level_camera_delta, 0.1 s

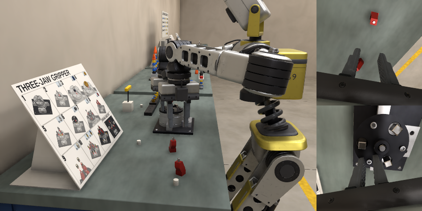R 29 312 1122, 0 100 0, 98 0 19, 16. L 58 278 834, 0 100 0, 99 0 17, 36. Base. Camera 1257, 0 26 97, 100 0 0

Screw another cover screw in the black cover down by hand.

R500500499500476500500 L500500500
